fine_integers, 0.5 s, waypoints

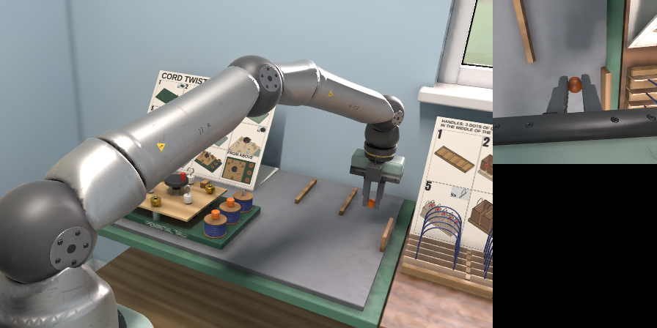R 722 -261 82, 11 0 -99, 0 -100 0, 17. Base. Camera -250 -387 539, 84 40 -38, 44 -89 5
72217,-26085,8184,31327,20,1682,1714,0,0,0

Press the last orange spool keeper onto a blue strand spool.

68409,-15260,11543,31323,30,1615,6,-16,-2,0
